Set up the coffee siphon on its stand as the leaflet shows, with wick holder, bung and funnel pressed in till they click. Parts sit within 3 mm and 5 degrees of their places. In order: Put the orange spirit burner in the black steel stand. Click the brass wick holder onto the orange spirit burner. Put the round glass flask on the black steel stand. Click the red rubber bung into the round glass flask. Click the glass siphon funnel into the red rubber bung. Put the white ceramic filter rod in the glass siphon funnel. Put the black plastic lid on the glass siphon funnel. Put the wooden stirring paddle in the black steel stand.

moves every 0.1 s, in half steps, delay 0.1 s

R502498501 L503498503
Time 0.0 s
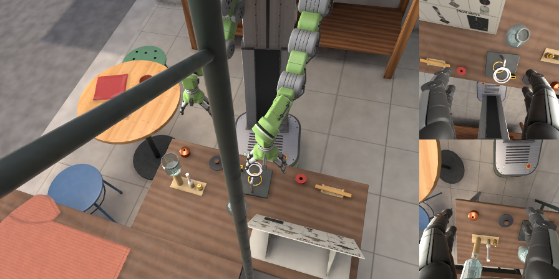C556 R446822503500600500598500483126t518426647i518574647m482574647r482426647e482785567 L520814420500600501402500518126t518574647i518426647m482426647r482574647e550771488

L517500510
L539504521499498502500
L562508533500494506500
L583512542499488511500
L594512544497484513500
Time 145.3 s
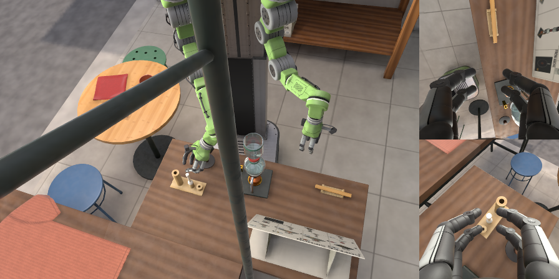C556 R437836436442579479466500594025t518479647i518521647m482521647r482479647e453776524 L568826448495599486451485414047t518531646i518468646m482468646r482532647e546786526

hold
R501500502
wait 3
R487520497
R475540490
R472546489
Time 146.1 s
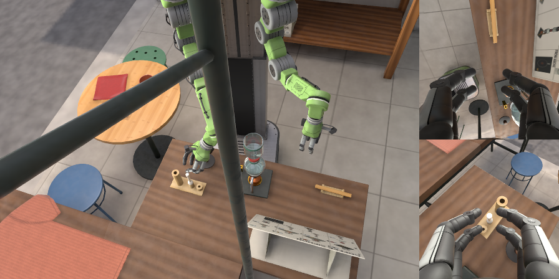C556 R436838436442579479466500594025t518479647i518521647m482521647r482479647e453777523 L568826448495599486451485414047t518531646i518468646m482468646r482532647e546786526

R475538490
R478530495
R482522496
R489512499
R496502501
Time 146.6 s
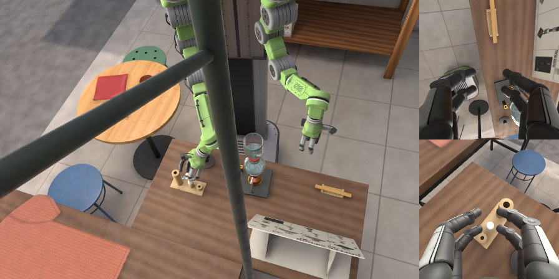C556 R430848433442579480466499594025t518479647i518521647m482521647r482479647e452780520 L568826448495599486451485414047t518531646i518468646m482468646r482532647e546786526

hold
hold
hold
Rt500505500i500495500m500495500r500505500
Rm500490500
Rt500505500i500495500m500495500r500505500
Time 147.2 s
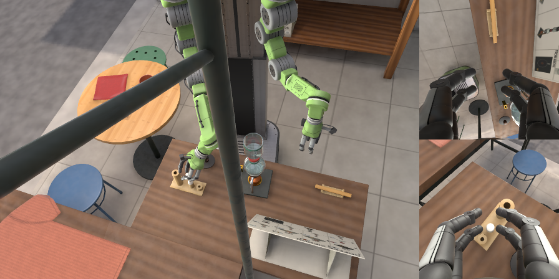C556 R430848433442579479466500594021t518482647i518519647m482519647r482481647e451780520 L568826448495599486451485414047t518531646i518468646m482468646r482532647e546786526

Rt500505500i500495500m500495500r500505500
Rt500505500i500495500m500497500r500505500
Rt500502499i500496498m500495498r500504498
Rt500504498i500493497m500490496r500509496
Rt500507496i500488494m500485493r500514493
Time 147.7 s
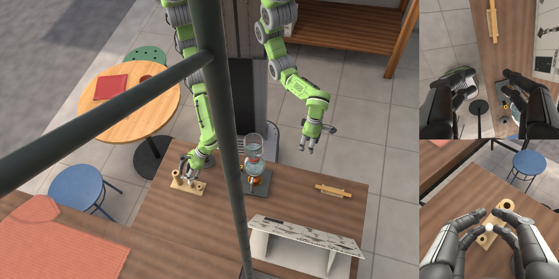C556 R430848433442579479466500594007t518489646i518511646m482513647r482486647e451780520 L568826448495599486451485414047t518531646i518468646m482468646r482532647e546786526

R499492502t500508496i500488495m500484493r500516493
R499482502i500492496
R499474502t500504498i500494497
R499470502
R499466504
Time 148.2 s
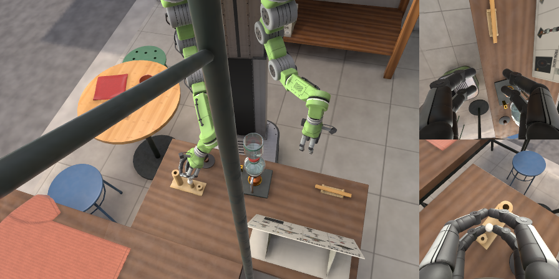C556 R429844433442579479466500594000t518493644i518505643m482512646r482487646e451779521 L568826448495599486451485414047t518531646i518468646m482468646r482532647e546786526

R501464504
R505464503
R509466504
R507474504
R503486503
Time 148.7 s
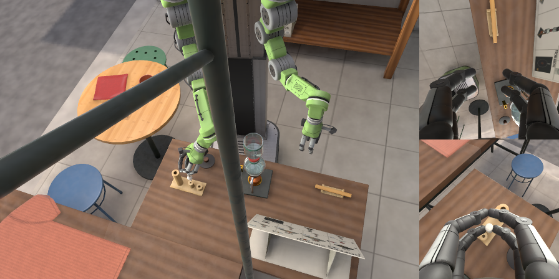C556 R431835433442579479466500594000t518493644i518505643m482512646r482487646e451777522 L568826448495599486451485414047t518531646i518468646m482468646r482532647e546786526

hold
hold
hold
hold
R516482504
R535462505
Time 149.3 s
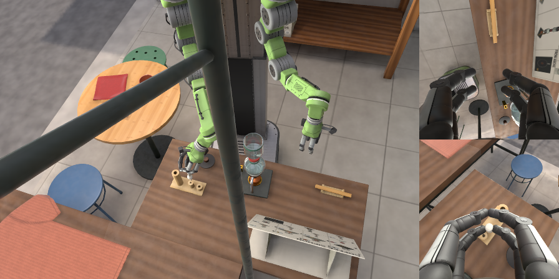C556 R431834434442579479466500594000t518493644i518505643m482512646r482487646e451776522 L568826448495599486451485414047t518531646i518468646m482468646r482532647e546786526

R552442507
R560430509e521462494 Le499502498
R565422510500496500500
R565420510500492500500e512480499 Le499492502
R563422512502488499500
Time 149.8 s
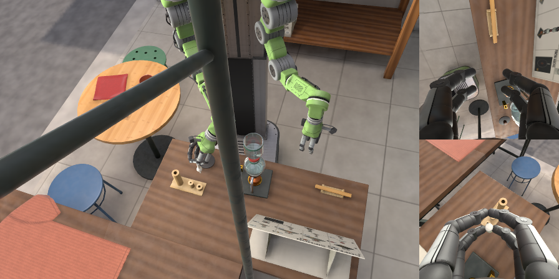C556 R447817435443579477464500593000t518493644i518505643m482512646r482487646e456769522 L568826448495599486451485414047t518531646i518468646m482468646r482532647e546786526

R563418510500484500500
R562418509500482500500e521476501
R560416507500480500500e522484496
R557416506500478500500e520484497
R555418506499476498500e520484499
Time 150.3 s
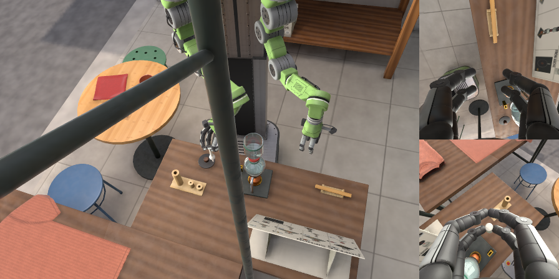C556 R464796437447579468449501586000t518493644i518505643m482512646r482487646e461765524 L568826448495599486451485414047t518531646i518468646m482468646r482532647e546785527

R553416505499474498500e521486492
R553416505500474500500e523482492 Le499496502
R554416502500472500500e524474490
R554414502500472500500e526468487
R555418506500474500500e527470487
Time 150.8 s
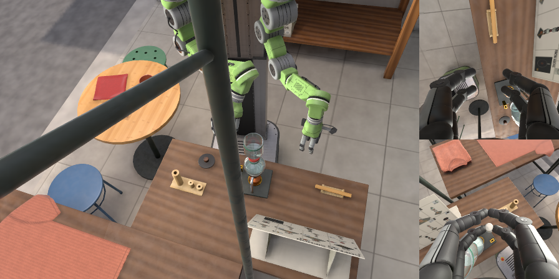C556 R479773437457579456429501570000t518493644i518505643m482512646r482487646e467759522 L568826448495599486451485414047t518531646i518468646m482468646r482532647e546785527

R560416507498474501500e530466490
R565424510498474501500e530458494 Le500500500
R568432515500476500500
R573446520500476500500
R575460518500478500500
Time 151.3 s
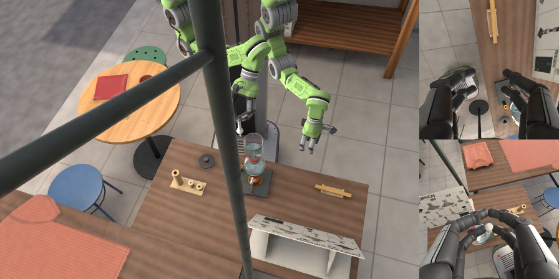C556 R497753439468578447415501552000t518493644i518505643m482512646r482487646e475749520 L568826448495599486451485414047t518531646i518468646m482468646r482532647e546785527

R559486505500484500500
R537508492500490500500
R512522484499494498500
R495526483
R488528485
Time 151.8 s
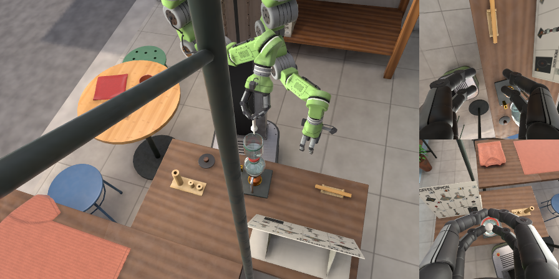C556 R509753437474578444409500543000t518493644i518505643m482512646r482487646e481746519 L568826448495599486451485414047t518531646i518468646m482468646r482532647e546785527

R491522488
R495512495
hold
hold
hold
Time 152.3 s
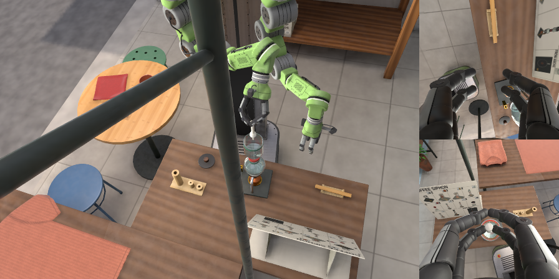C556 R508758434474578444409501542000t518493644i518505643m482512646r482487646e480750518 L568826448495599486451485414047t518531646i518468646m482468646r482532647e546785527

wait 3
R497498503
hold
hold
R497502505499500502500
R498508507
R498510509
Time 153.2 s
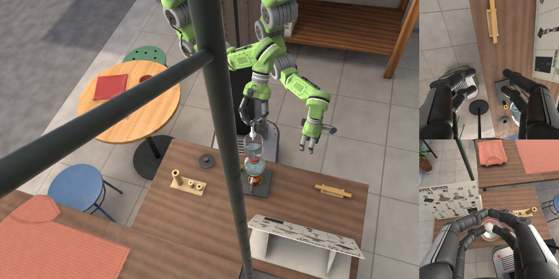C556 R508758435474578443409500542000t518493644i518505643m482512646r482487646e480751518 L568826448495599486451485414047t518531646i518468646m482468646r482532647e546785527

R498510509499500502500
R500512506
R499518504500500500500
R499518502
R499518502
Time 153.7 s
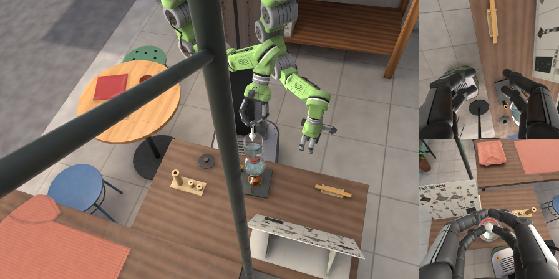C556 R508762436473577443409499542000t518493644i518505643m482512646r482487646e479753520 L568826448495599486451485414047t518531646i518468646m482468646r482532647e546785527

R499528502
R499542502
R499552502
R499558502
R499558502
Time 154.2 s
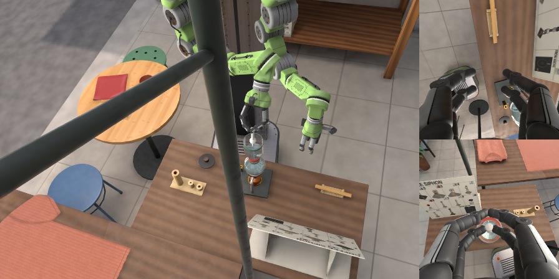C556 R508771435473578443409499542000t518493644i518505643m482512646r482487646e478759521 L568826448495599486451485414047t518531646i518468646m482468646r482532647e546785527

R499558502
R499554502
R497548503
R497534503
R497520505
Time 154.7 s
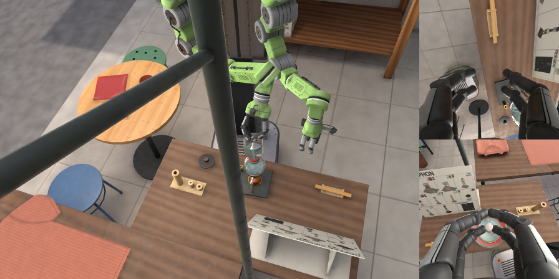C556 R508787435473577443409499542000t518493644i518505643m482512646r482487646e476768523 L568826448495599486451485414047t518531646i518468646m482468646r482532647e546785527

R497516505
R499514504
R499508502
hold
Rt500500499i500499500m500490496r500510496
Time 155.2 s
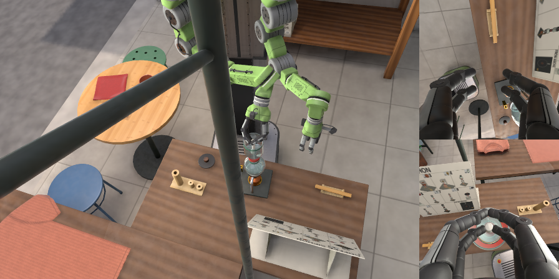C556 R508791435473577443409500542000t518493644i518505643m482512646r482487646e475770524 L568826448495599486451485414047t518531646i518468646m482468646r482532647e546785527

Rt500494502i500507502m500499499r500502499
Rt500490503i500512504m500505501r500496501
Ri500512504m500506501r500495501
Ri500508502m500506501r500495501
Rm500506500r500495500
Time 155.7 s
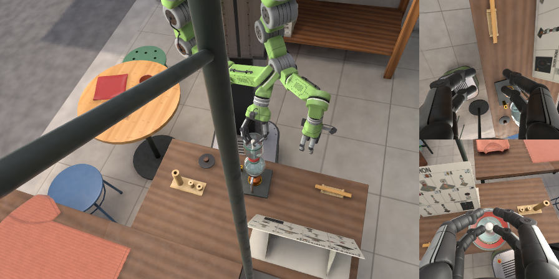C556 R508791435473577443409500542017t518483646i518516647m482514646r482485646e475770524 L568826448495599486451485414047t518531646i518468646m482468646r482532647e546785527

Rm500506500r500495501
Rm500506501r500495501
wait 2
R497488503m500505501
R497470505t500497500i500502500m500508501r500492501
R497452511t500491500i500508500m500511500r500490500
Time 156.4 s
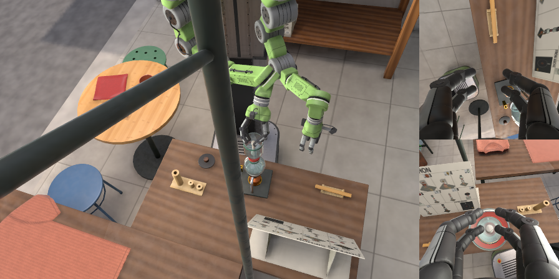C556 R508790435473578443409499542020t518482647i518518647m482519647r482481647e475770524 L568826448495599486451485414047t518531646i518468646m482468646r482532647e546785527

R495448522t500489500i500510500r500491500
R487462547494500502500m500505500r500495500
R479484570489500505500m500501500
R468512585485500506500i500502500
R461534587481500507500
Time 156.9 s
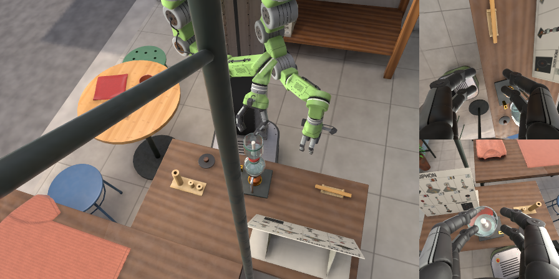C556 R506781444472575440409500542041t518471647i518528647m482529647r482471647e472769530 L568826448495599486451485414047t518531646i518468646m482468646r482532647e546785527

R455560574480500509500
R450578554482502509500
R452590537486502508500
R453594525487502507500
R453594518491502506500
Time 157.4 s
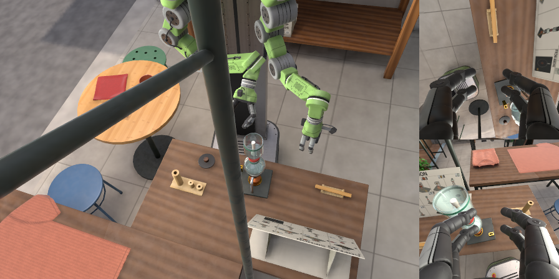C556 R494796461468562428409501541042t518471647i518529647m482529647r482471647e455783548 L568826448495599486451485414047t518531646i518468646m482468646r482532647e546785526

R450594515
R448592514499500502500
R446592516499500502500
R445588519
R444584523
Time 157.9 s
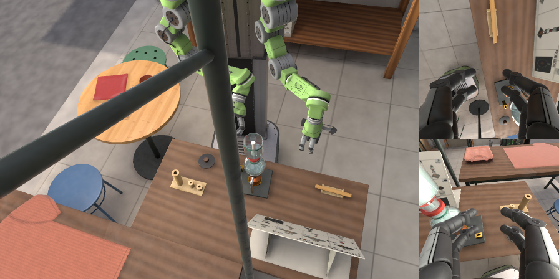C556 R481821464465557426409500542042t518471647i518529647m482529647r482471647e441791558 L568826448495599486451485414047t518531646i518468646m482468646r482532647e546785527

R445578527
R450570530
R463552526
R475534521
R487518512
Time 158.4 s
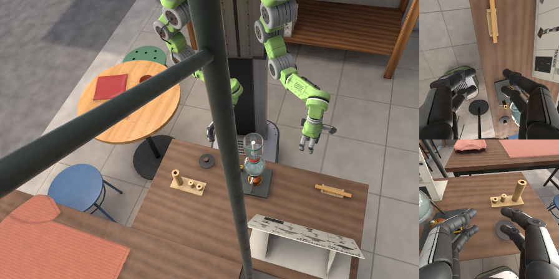C556 R468841471465557426409500542042t518471647i518529647m482529647r482471647e431793567 L568826448495599486451485414047t518531646i518468646m482468646r482532647e546785527

hold
hold
hold
R501498502
R501500502
R501508502e501508498 L499508502e500512500
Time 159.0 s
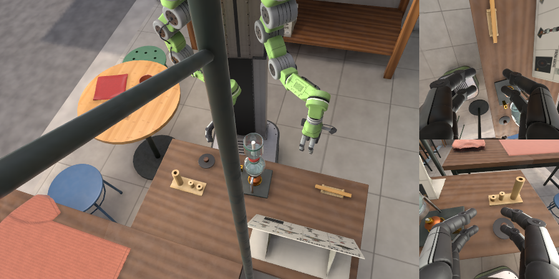C556 R466843472465557426409500542042t518471647i518529647m482529647r482471647e430793568 L568826448495599486451485414047t518531646i518468646m482468646r482532647e546785527

R499522502e502518499 L499522502e500524500
R499536502e502526499 L501536502e501530502
R500534500e503528497 L501534502e501530502
R500528500e502528499 L501530502e500528500
R501524502e500528500 L499524502e500526500
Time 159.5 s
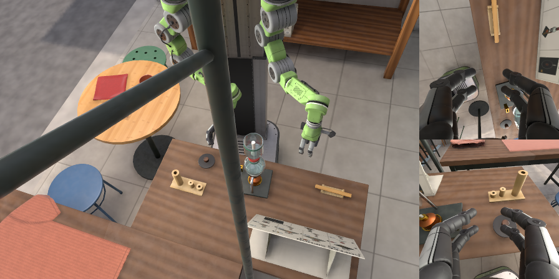C556 R466851472465557426409500542042t518471647i518529647m482529647r482471647e430798568 L568833448495599486451485414047t518531646i518468646m482468646r482532647e546790527

R499526502e501528498 L499526502e500528500
R499526502e500528500 L499526502e500528500
R499528502e500528500 L501526502e500528500
R501526502e500528500 L501524502e500526500
R501526502e502528499 L500526500e500528500
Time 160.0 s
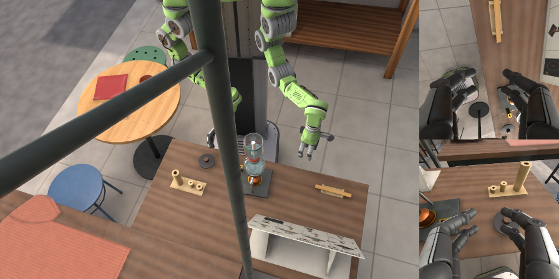C556 R466858472465557426409500542042t518471647i518529647m482529647r482471647e430805568 L568840448495599486451485414047t518531646i518468646m482468646r482532647e546798527

R500524500e502528499 L498526501e500528500
R498526501e502528499 L499526502e500528500
R501526502e500528500 L499524502e500526500
R501524502e500526500 L501524502e500526500
R501514502e500524500 L501516502e501522498
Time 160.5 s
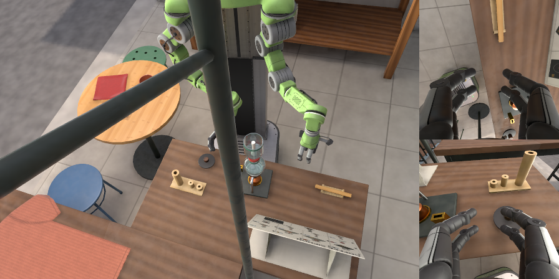C556 R466865472465557426409500542042t518471647i518529647m482529647r482471647e430813568 L568847448495599486451485414047t518531646i518468646m482468646r482532647e546805527

Re498514501 Le501512498
hold
hold
hold
R498492509499500504500
R497484513500500506500
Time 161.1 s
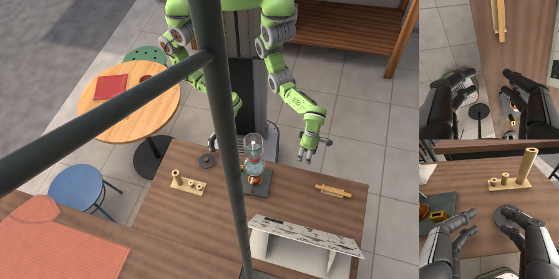C556 R466866472465557426409500542042t518471647i518529647m482529647r482471647e430816568 L568849448495599486451485414047t518531646i518468646m482468646r482532647e546808526

R503490510501500502500
R505500503499502496500
R504502501499502496500
hold
hold
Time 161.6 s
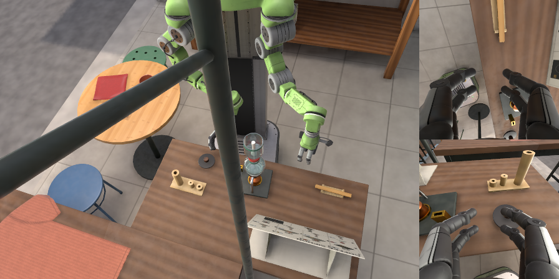C556 R467865474464557426410499543042t518471647i518529647m482529647r482471647e430815568 L568849448495599486451485414047t518531646i518468646m482468646r482532647e546808527

hold
hold
hold
R500500500
R502502499
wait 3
R476494512501500502500
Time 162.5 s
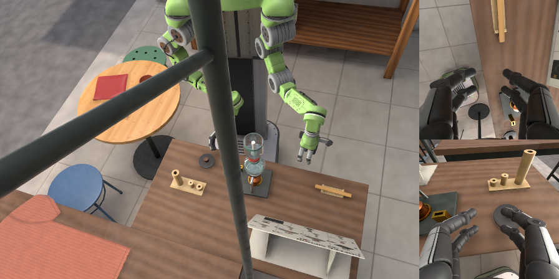C556 R467865473464557426410499543042t518471647i518529647m482529647r482471647e430816567 L568849448495599486451485414047t518531646i518468646m482468646r482532647e546808527

R454492520502498506500
R446492524501500502500
R452496523
R466502511499502498500
R479508499497500497500
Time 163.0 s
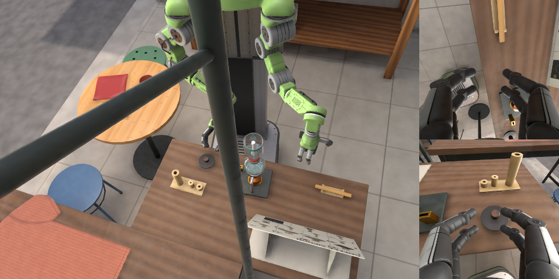C556 R457864478464557426410498543042t518471647i518529647m482529647r482471647e423813574 L568849448495599486451485414047t518531646i518468646m482468646r482532647e546808527

R489508497
hold
R501500502
hold
hold
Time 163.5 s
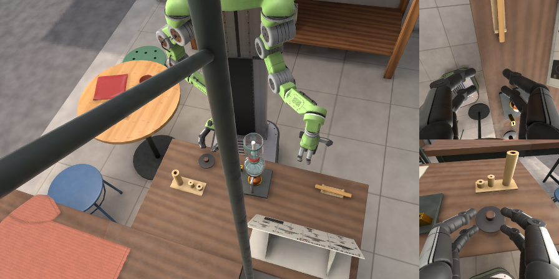C556 R455865477465557426410500543042t518471647i518529647m482529647r482471647e423812577 L568849448495599486451485414047t518531646i518468646m482468646r482532647e546808527

hold
R487514483
R476530465502500499500
R477534460
R483528465
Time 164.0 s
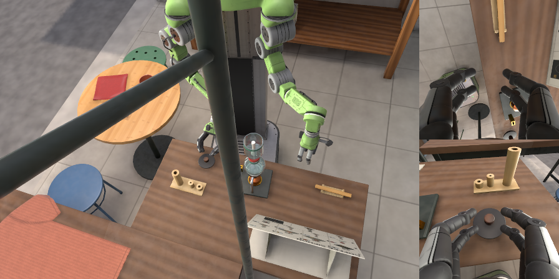C556 R452869473465558426410499543042t518471647i518529647m482529647r482471647e426813578 L568849448495599486451485414047t518531646i518468646m482468646r482532647e546808527

R487522473
R489516480
R493508489
hold
hold
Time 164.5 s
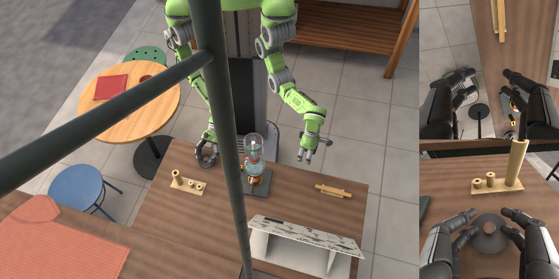C556 R449874467465558426410499543042t518471647i518529647m482529647r482471647e432816576 L568849448495599486451485414047t518531646i518468646m482468646r482532647e546808527

Rt500503500i500497500m500497500r500504500
Rt500509500i500491500m500491500r500509500
Rt500512500i500488500m500488500r500512500
Rt500503499i500496499m500496499r500505499
Rt500507498i500489497m500489497r500512497
Rt500503500i500497500m500499500r500501500
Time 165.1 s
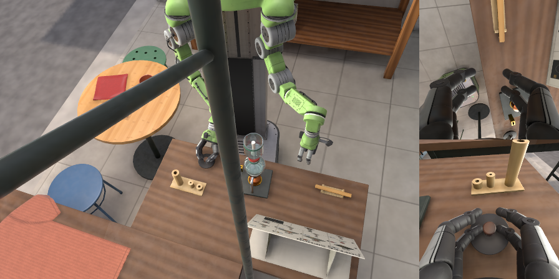C556 R449874467465558426410499543023t518481646i518519647m482520647r482480647e432816576 L568849448495599486451485414047t518531646i518468646m482468646r482532647e546808527

Rt500505499i500494499m500493498r500508498
Rt500507497i500490496m500485495r500515494
Rt500510495i500484493m500479492r500521491
Rt500508497m500480492
Rt500504499i500494497r500519492
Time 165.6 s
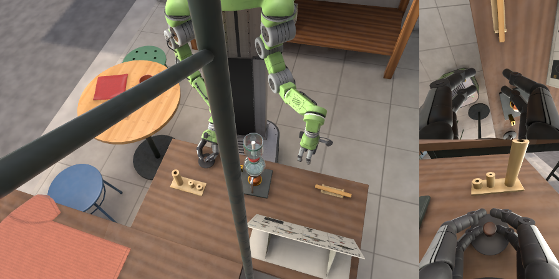C556 R449874467465558426410499543000t518490643i518506642m482519646r482483646e432816576 L568849448495599486451485414047t518531646i518468646m482468646r482532647e546808527

hold
Rt500502499i500497499m500481493
Rt500501500i500498500m500483494r500517494
R501498502t500492504i500512506m500497501r500501501
R501490504r500502501
R502478508m500496500
R504470514i500504501m500495499r500504499
R506470515m500494498r500505498
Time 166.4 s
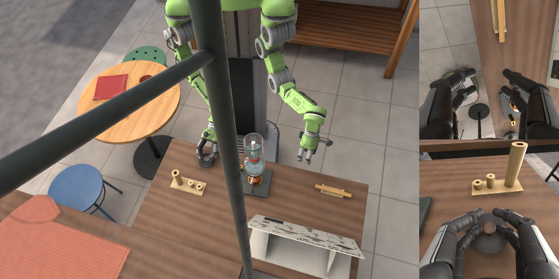C556 R449872467465558426410499543015t518484646i518515647m482519648r482481648e431815577 L568849448495599486451485414047t518531646i518468646m482468646r482532647e546808527

R504480509r500506498
Rm500493498
Rm500493498r500507498
Rm500492498
hold
Rm500492497r500508497
Rm500491497r500509497
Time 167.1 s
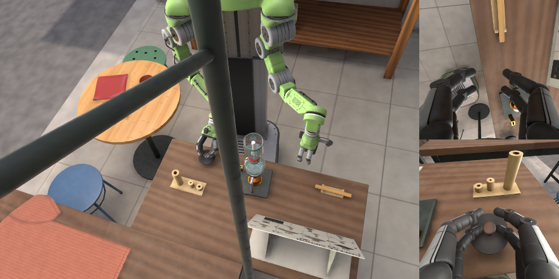C556 R450868469465558426410499543016t518484647i518516647m482518648r482481648e429814578 L568849448495599486451485414047t518531646i518468646m482468646r482532647e546808527

hold
R502496501m500490497r500510497
R512480497m500490496r500510496
R523462492r500511496
R534440489m500489496
R543422489m500489496r500511496
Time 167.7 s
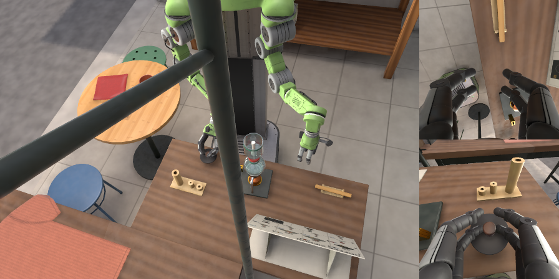C556 R453862468465558426409499543017t518484647i518516647m482518647r482482647e429814576 L568849448495599486451485414047t518531646i518468646m482468646r482532647e546808527

R547412490r500512496
R547410492m500488496
R546408492
R544408493r500513496
R544408493m500487495r500513495
